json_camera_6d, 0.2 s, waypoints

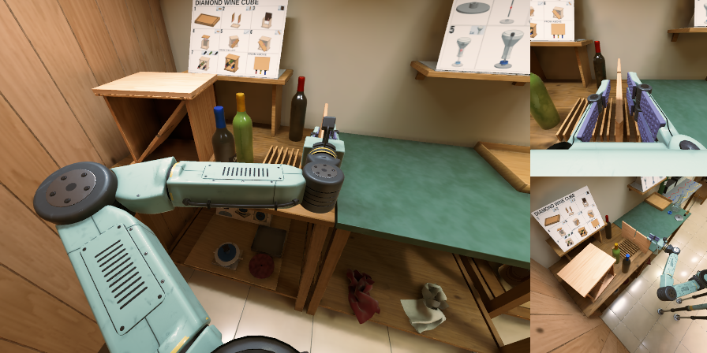R 159 -117 542, 26 -55 79, 96 17 -20, 27. Base. Camera 507, 0 -78 -63
{"arm": {"position": [0.159, -0.117, 0.542], "rotation": [0.019, -0.817, -0.576, 0.965, 0.167, -0.205], "gripper": 0.027}, "base": [0.000, 0.000, 0.000]}

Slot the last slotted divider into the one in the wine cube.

{"arm": {"position": [0.164, -0.100, 0.575], "rotation": [-0.007, -0.747, -0.665, 0.965, 0.170, -0.201], "gripper": 0.031}, "base": [0.000, 0.000, 0.000]}
